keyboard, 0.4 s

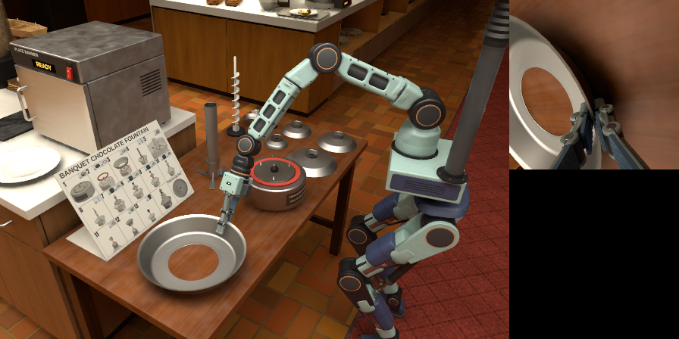R -93 890 1020, -29 85 -44, 47 53 71, 6. Base. Camera 923, 1 54 84, 100 -1 0

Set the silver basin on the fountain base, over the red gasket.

> r8 x6
